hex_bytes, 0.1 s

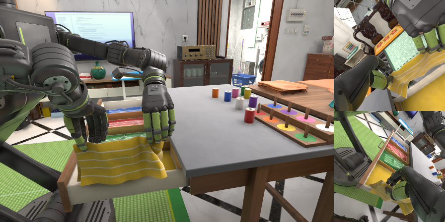R -205 229 409, 0 100 1, -11 -1 99, 0, tips 16 42 122, 21 57 125, 4 56 124, -12 53 122, -28 55 109. L -41 227 437, 3 99 -16, -9 16 98, 0, tips 15 -42 122, 21 -54 125, 4 -54 124, -12 -51 122, -28 -53 109. Base. Camera 1041, -1 33 94, 100 2 0

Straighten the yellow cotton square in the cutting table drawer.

7EB78A80A800800800FFF8008008008008008008008008008008008008008008007DF78280F8247F9804FFF800800800800800800800800800800800800800800800800800800
